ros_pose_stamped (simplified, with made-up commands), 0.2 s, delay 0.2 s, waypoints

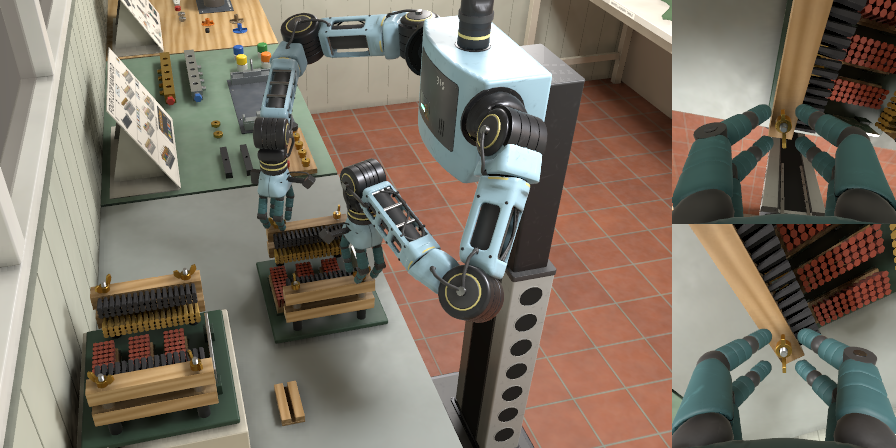R 437 -109 150, 0 0 -100, 47 88 0, 24, tips 19 -19 131, 19 21 131, -19 20 131, -19 -21 131. L 301 111 150, 0 0 -100, 20 -98 0, 22, tips 19 18 131, 19 -20 131, -19 -19 131, -19 20 131. Base. Camera 622 1228 1115, -19 -79 -59, -97 24 -1
right_pose: {position: {x: 0.4373, y: -0.1089, z: 0.1499}, orientation: {x: 0.243, y: 0.970, z: 0.000, w: 0.000}}
right_gripper: {position: 0.0237}
right_thumb: {thumb_x: 0.0185, thumb_y: -0.0190, thumb_z: 0.1312}
right_index: {index_x: 0.0186, index_y: 0.0209, index_z: 0.1307}
right_middle: {middle_x: -0.0186, middle_y: 0.0197, middle_z: 0.1311}
right_ring: {ring_x: -0.0186, ring_y: -0.0213, ring_z: 0.1307}
left_pose: {position: {x: 0.3008, y: 0.1110, z: 0.1501}, orientation: {x: 0.995, y: 0.098, z: 0.001, w: 0.002}}
left_gripper: {position: 0.0220}
left_thumb: {thumb_x: 0.0190, thumb_y: 0.0184, thumb_z: 0.1314}
left_index: {index_x: 0.0186, index_y: -0.0198, index_z: 0.1312}
left_middle: {middle_x: -0.0186, middle_y: -0.0190, middle_z: 0.1314}
left_ring: {ring_x: -0.0186, ring_y: 0.0200, ring_z: 0.1309}
base: {forward: 0.0000, left: 0.0000, turn_left: 0.000}

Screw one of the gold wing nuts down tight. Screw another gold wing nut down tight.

right_pose: {position: {x: 0.4380, y: -0.1100, z: 0.1513}, orientation: {x: 0.241, y: 0.971, z: 0.000, w: 0.000}}
right_gripper: {position: 0.0155}
right_thumb: {thumb_x: 0.0185, thumb_y: -0.0140, thumb_z: 0.1312}
right_index: {index_x: 0.0186, index_y: 0.0169, index_z: 0.1307}
right_middle: {middle_x: -0.0186, middle_y: 0.0147, middle_z: 0.1311}
right_ring: {ring_x: -0.0186, ring_y: -0.0173, ring_z: 0.1306}
left_pose: {position: {x: 0.3000, y: 0.1113, z: 0.1500}, orientation: {x: 0.995, y: 0.103, z: 0.001, w: 0.002}}
left_gripper: {position: 0.0119}
left_thumb: {thumb_x: 0.0190, thumb_y: 0.0124, thumb_z: 0.1314}
left_index: {index_x: 0.0186, index_y: -0.0148, index_z: 0.1312}
left_middle: {middle_x: -0.0186, middle_y: -0.0130, middle_z: 0.1314}
left_ring: {ring_x: -0.0186, ring_y: 0.0150, ring_z: 0.1310}
base: {forward: 0.0001, left: 0.0000, turn_left: 0.000}
